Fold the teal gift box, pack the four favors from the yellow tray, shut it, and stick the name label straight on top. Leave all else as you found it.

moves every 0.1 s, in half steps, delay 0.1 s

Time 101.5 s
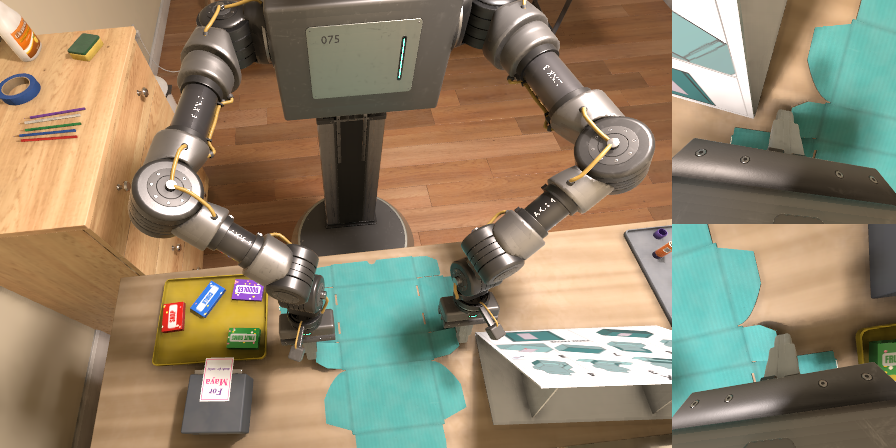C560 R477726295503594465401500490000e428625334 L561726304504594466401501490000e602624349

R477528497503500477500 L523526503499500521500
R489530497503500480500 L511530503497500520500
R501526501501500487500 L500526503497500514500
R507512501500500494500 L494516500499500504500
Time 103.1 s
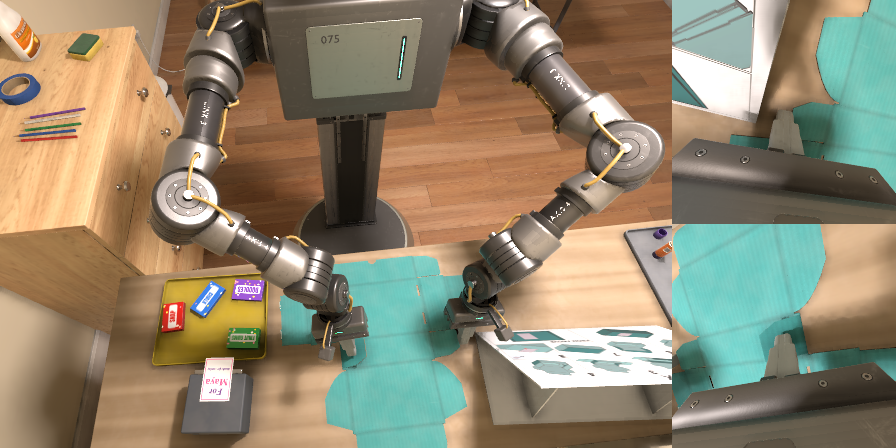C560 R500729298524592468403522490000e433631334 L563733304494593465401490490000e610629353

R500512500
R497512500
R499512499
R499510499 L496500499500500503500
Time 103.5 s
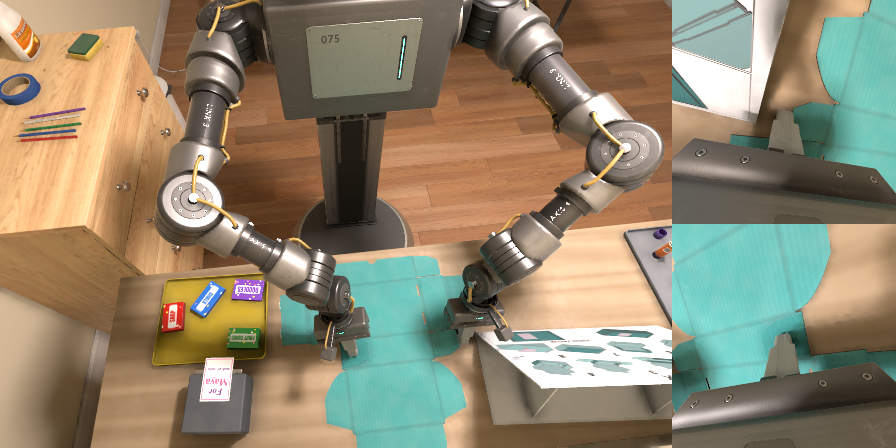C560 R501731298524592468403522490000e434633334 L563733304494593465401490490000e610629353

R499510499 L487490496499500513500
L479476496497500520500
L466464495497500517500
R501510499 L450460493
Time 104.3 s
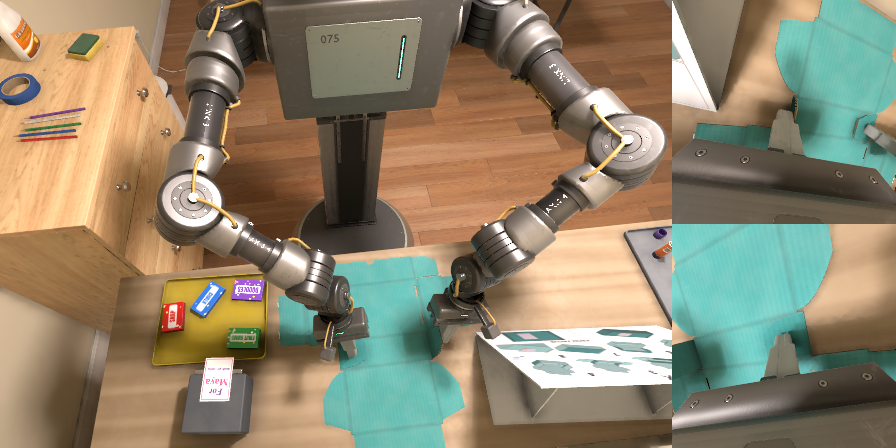C560 R500731298524591467403522490000e434633334 L548723302484592464403479491000e607625351

L449530492
L463536495
L480528497
L493516499
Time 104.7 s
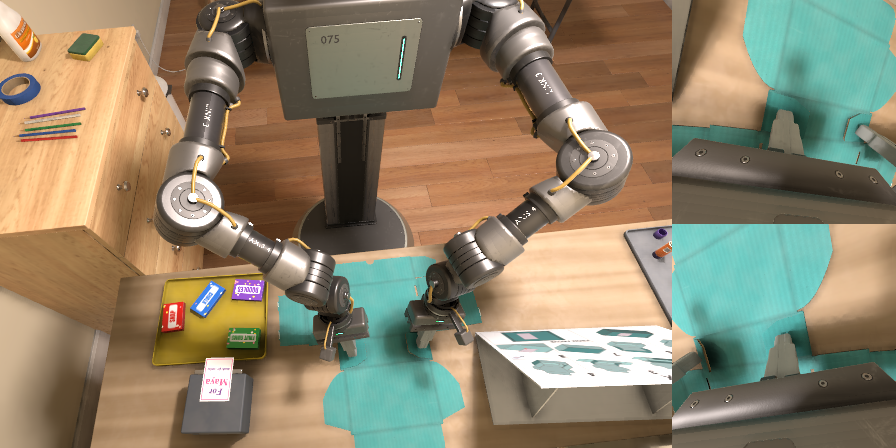C560 R500731298524592468403522490000e434634334 L538729301484592464403479490000e597630348

L500512500
R503508500
R496494499500500503500 L508492500501500496500
R487476499500500508500 L518472501501500490500
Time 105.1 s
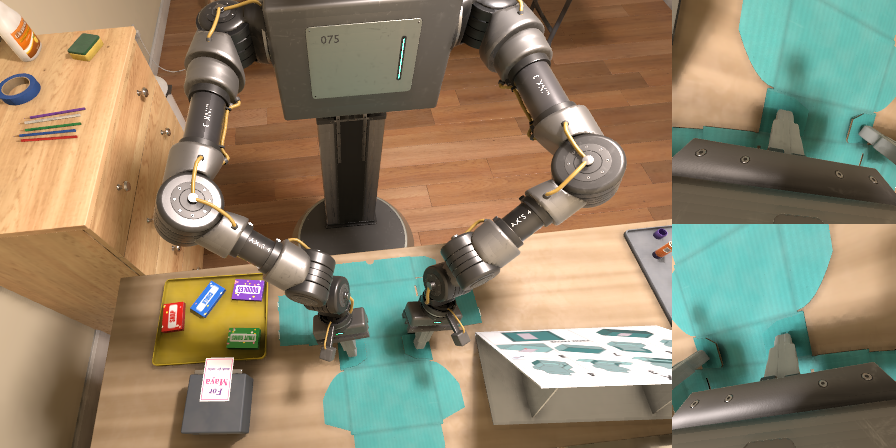C560 R500731298524592468403522490000e434633334 L538731301484592464403479490000e596632348

R475458503497500511500 L528458511501500487500
R462448513499500513500 L536454526501500487500
R451446525499500513500 L540452536501500487500
R447448532499500513500 L541454538501500487500
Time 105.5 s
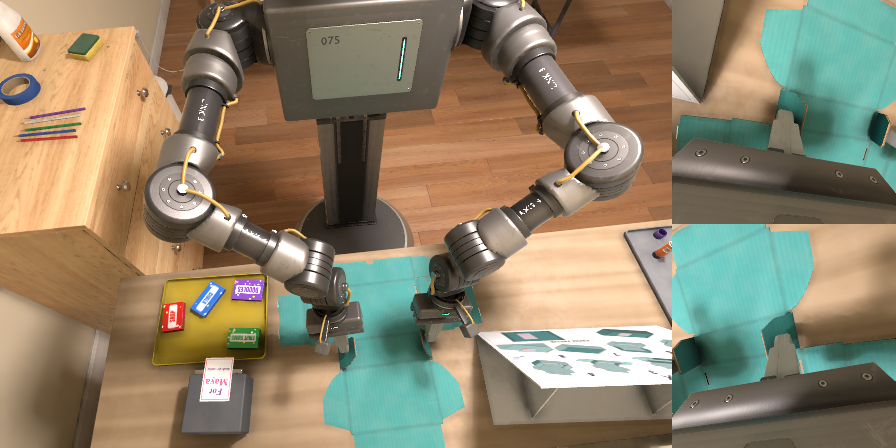C560 R494723299516593467401514490000e433627333 L544722305492593464401487490000e598625348

R454460527500500511500 L533464532501500490500
R466472520500500508500e492466500 L523476525501500493500
R483486511500500506500 L516486515501500496500
R494494506 L510492507
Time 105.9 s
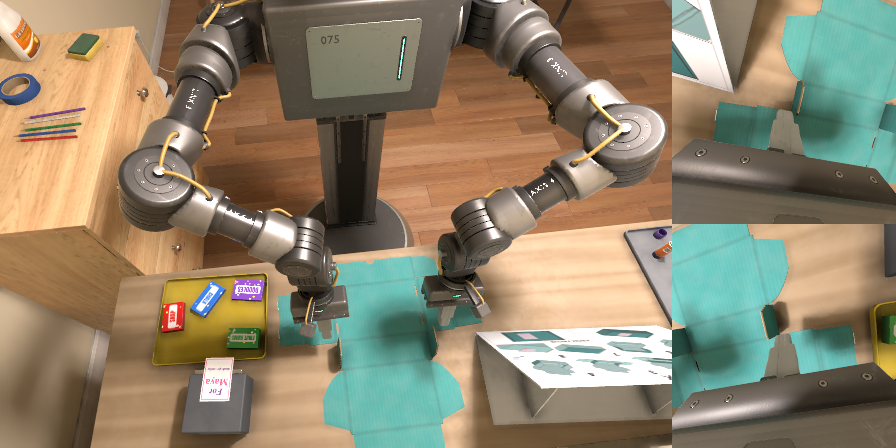C560 R486715304510594466401507490000e428618334 L550716311498594465401494490000e602618349

L503498503
hold
hold
hold
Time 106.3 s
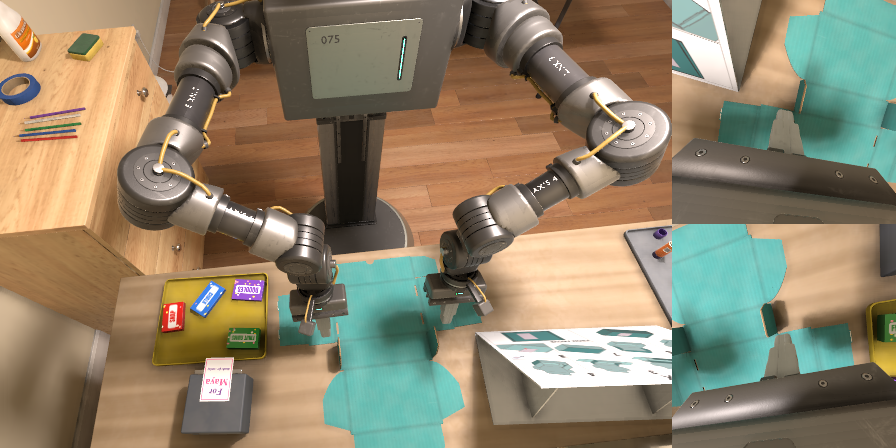C560 R486715305510594466401506490000e428617334 L551715311498594465401494490000e602617349

R485502527500500503500 L507500530500498497500e501492501
R467502557 L516500563501498496500e511488506
R449502592500500506500 L524504602501500493500e511492506
R439506614499500507500 L528510626501500493500e509502503
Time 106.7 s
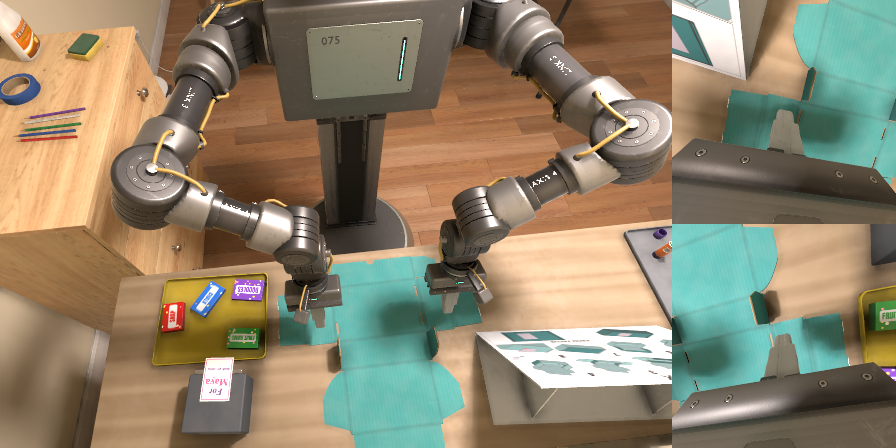C560 R481715312508594466401505490000e425617334 L553715320500594465401496490000e603615350

R433530620499500507500 L531532631500500494500e503524500
R440552610 L530550618501500496500
R457560578 L522556586
R474548547501500501500 L513544549
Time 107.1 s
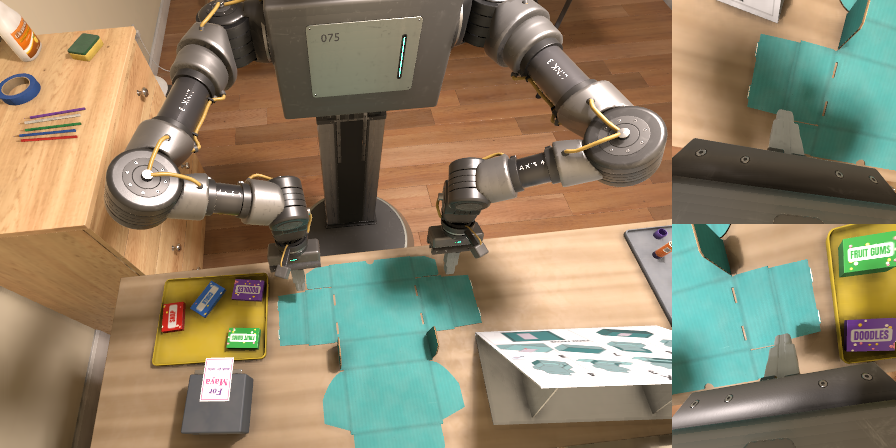C560 R469722336505594465401501490000e421621335 L559722345503594466401500490000e604620350

R486530523 L506528523
R496516513 L503514511e506524503
hold
hold
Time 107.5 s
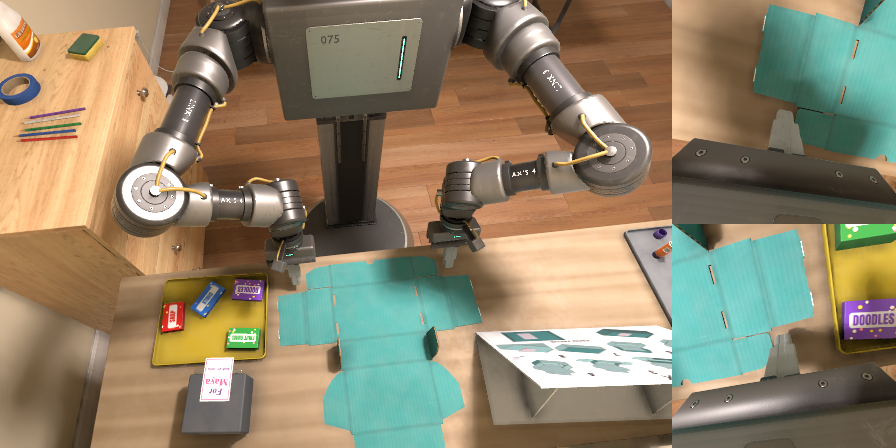C560 R466728340504594466401501490000e420628335 L561728350504594466401500490000e604627350

hold
hold
L500500500
R500508500 L500508500
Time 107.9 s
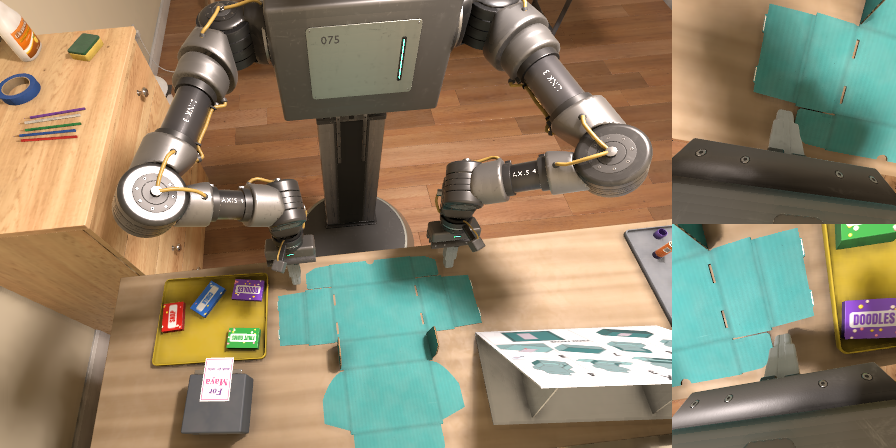C560 R466728340504594466401501490000e421628335 L561727350504594466401500490000e604628350

R503522503 L500522500
R504528504 L500528500
R507522501 L496520499
R507512499 L493512499
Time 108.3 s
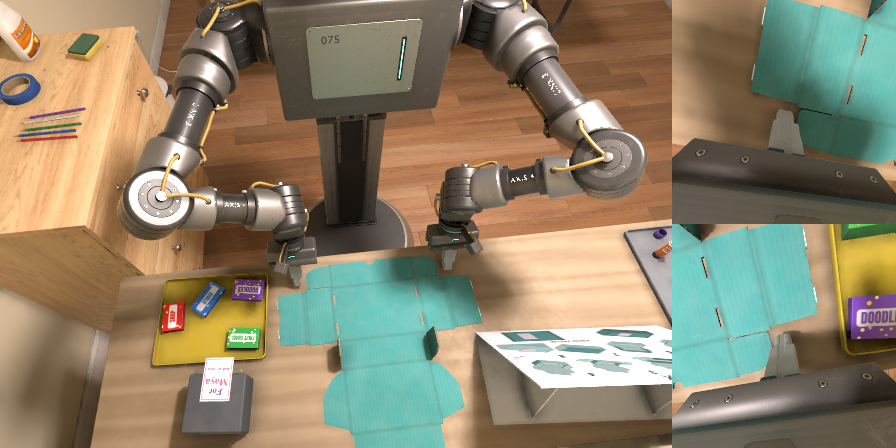C560 R467732340504594466401501490000e421631336 L561731349504594466401500490000e605631351

R507508501 L490510499
R511506503 L487508499
R520504503 L479506499
R524500501 L476500496
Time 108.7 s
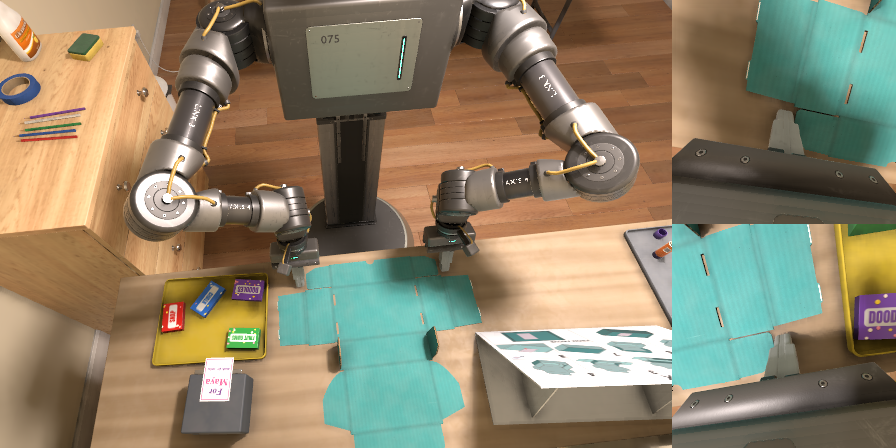C560 R469733341504594465401500490000e422633335 L559733349504594466401501490000e603633350

R516492498 L482492496
R511482497 L487482496
R513474501 L484474499
R518470504 L482470502499500504500
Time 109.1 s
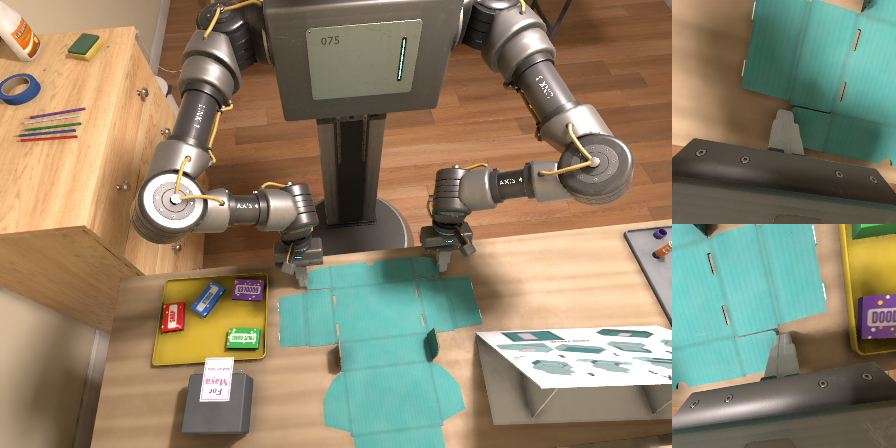C560 R470731340503594466400499490000e426632335 L557731349505594466401502489000e600632349

R521472504e520468494 L480472500
R510482501501498493500e486482500 L492484500500500508500
R487500499503498486500 L516500504499500516500
R476518499503500480500 L526518505497500520500
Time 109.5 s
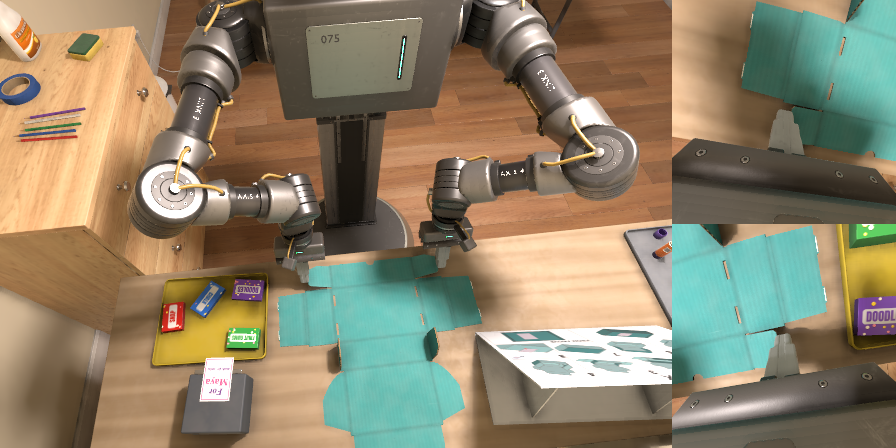C560 R471726341505594466401501489000e428626334 L556726349503594466401499489000e599627348

R484530499503500477500 L517530505497500520500
R497532500501500482500 L503530503497500517500
R503522500 L497520500
R511504500500500494500 L494512497499500501500
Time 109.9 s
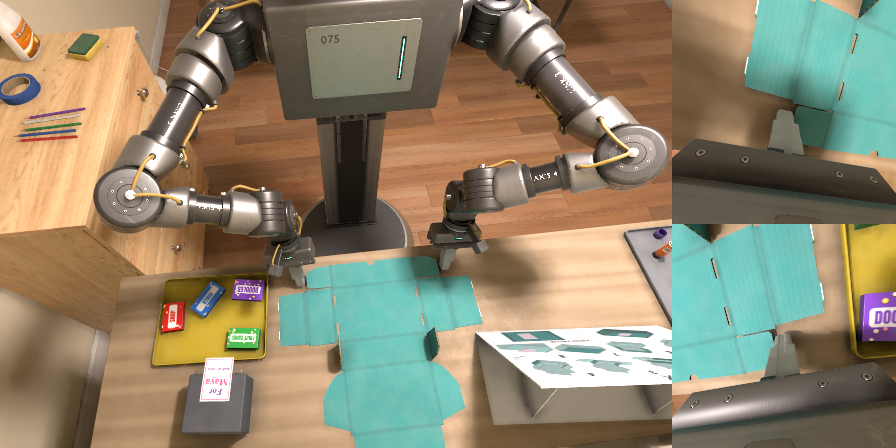C560 R469732340517593467402514490000e408635340 L559732350491593465401487489000e618636357

R521486501501500490500 L494508497501500496500
R530472504501500487500 L497506500501500493500
R537464505
R555464506500500494500
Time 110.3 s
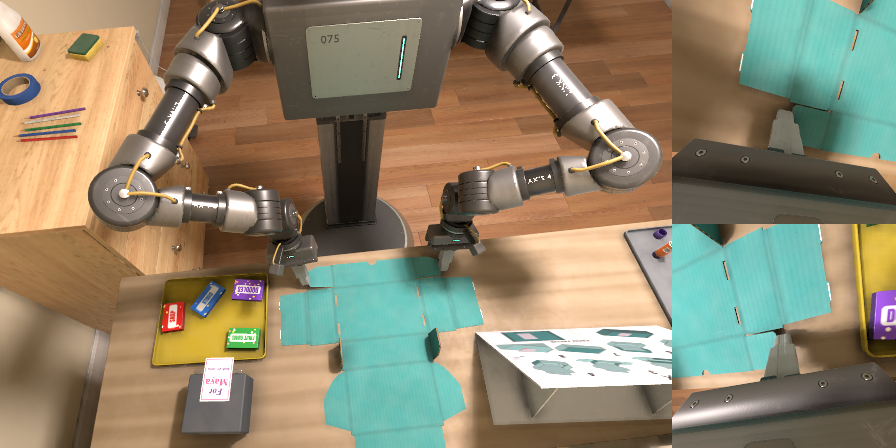C560 R472729341522592467402520490000e406635341 L558733349495593465401490489000e615636356

R575472509e585472468
R592490512
R588514508
R567524504
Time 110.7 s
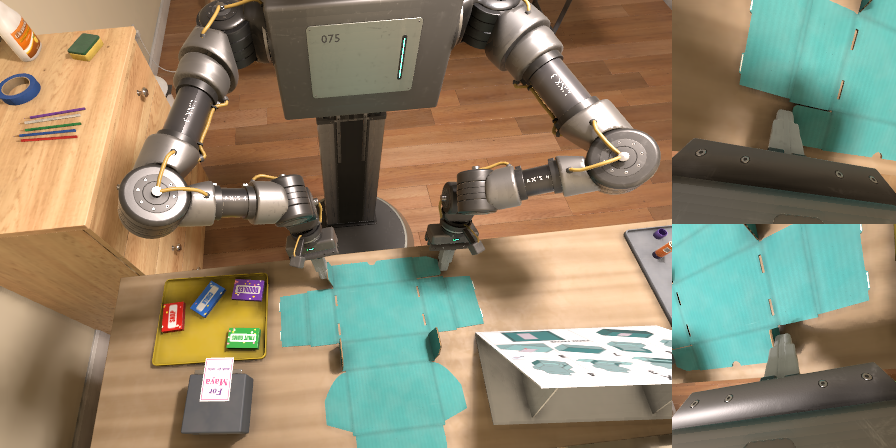C560 R487724342523592467403521490000e421630336 L558733350494593465401490489000e614636356

R544532504
R524528501 L497504497
R510518501
R503512500
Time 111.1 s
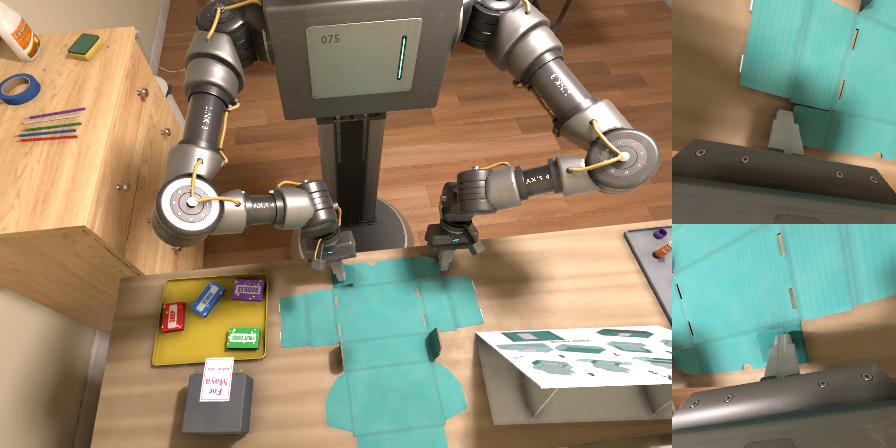C560 R495730343523592467403521490000e432635334 L558733350495593465401490489000e614636356

R500512500
R499512501
R497512500
L491498497499500507500
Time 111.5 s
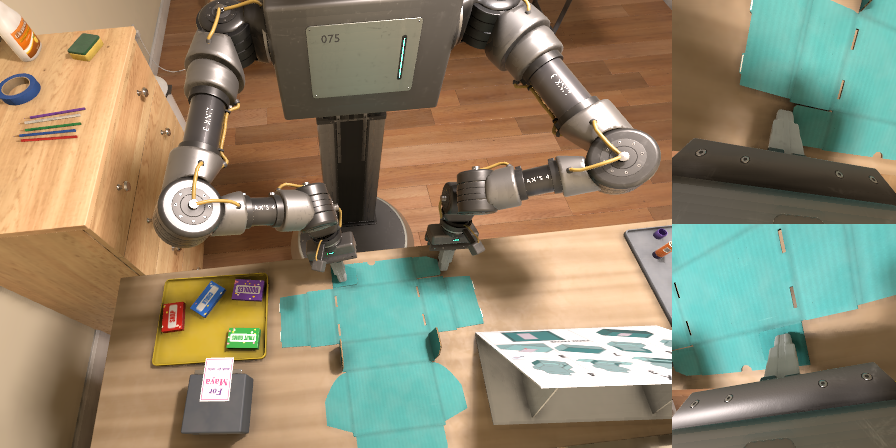C560 R495731343524591467403522490000e432637335 L558733350495593465401490489000e614636355

R499512499 L483484495497500517500
L470470493497500520500e533488515
L457460489499500516500
R497512500 L436464488
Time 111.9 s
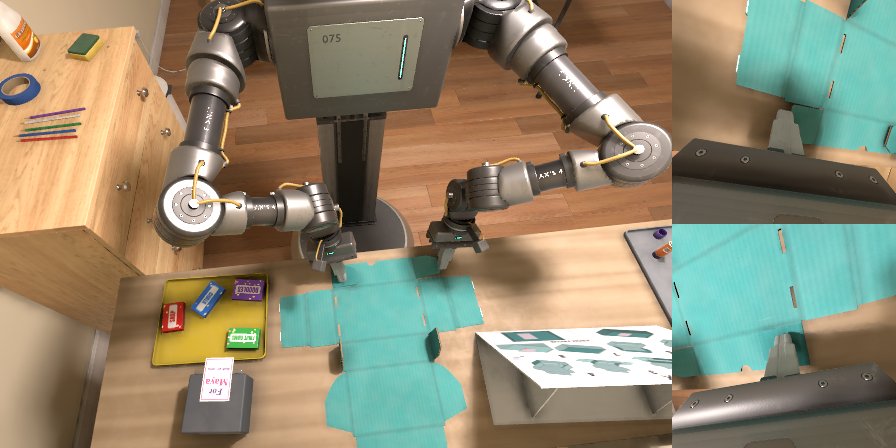C560 R495731343523591467403521490000e432637335 L556729349487592464402482489000e619636358

L419472488
R508514500 L409490490
L421510490
L441522492
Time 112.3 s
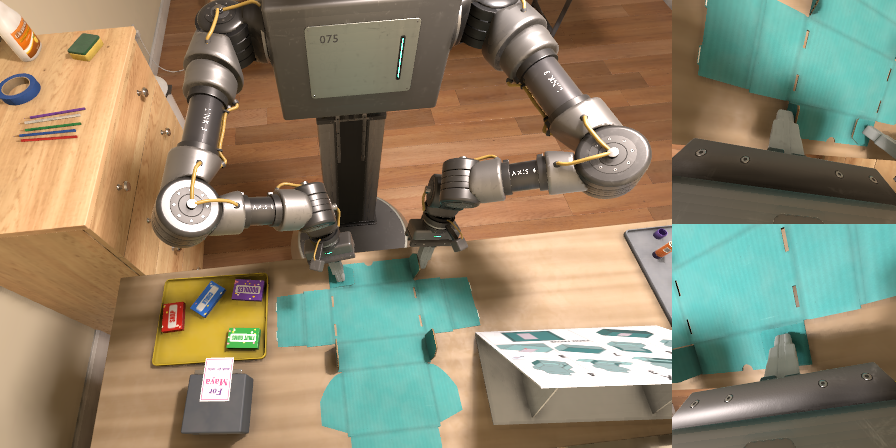C560 R494731343523591467403521490000e432637335 L541724347485592464403480490000e606631351

L458530495
L476530496e473522496
L489522497
L499514499
